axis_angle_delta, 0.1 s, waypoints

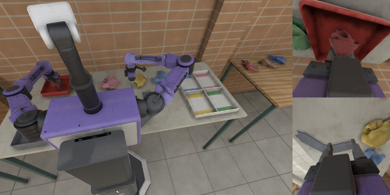R 436 -202 974, 0 0 -100, 100 -9 0, 60. L 681 398 860, 21 5 -98, 3 100 6, 29. Base. Camera -293 -111 1667, 63 -18 -76, -24 -97 3

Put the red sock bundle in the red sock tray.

right position: 0.0 0.0 0.0; rotation: -0.56 -0.30 -0.78 0.5
left position: 0.5 0.0 -0.8; rotation: -0.15 0.99 0.01 0.3; gripper: 2.8
base: 0.0 0.0 0.0
